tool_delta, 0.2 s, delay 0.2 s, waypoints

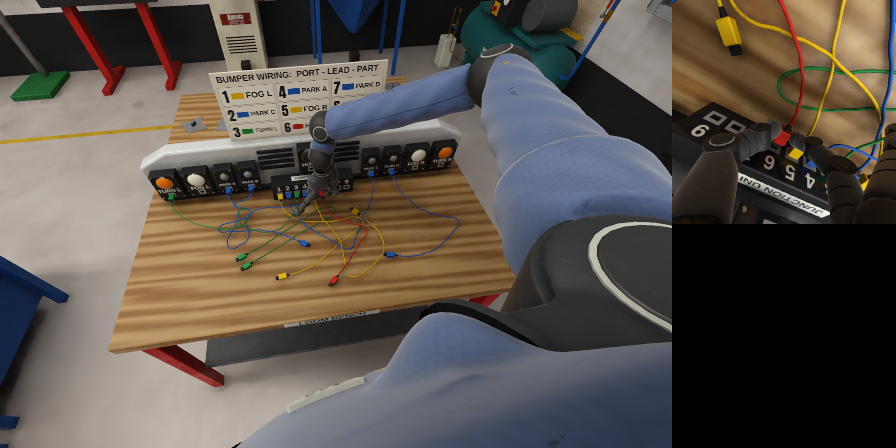R -47 843 773, -1 96 28, -84 14 -53, 64, tips 0 -15 178, 15 126 155, -15 18 179. Base. Head -30 53. Camera 1751, 0 80 60, 100 0 0

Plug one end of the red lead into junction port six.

R490495504500499500485t500501498i500499501m500492497 B500500500
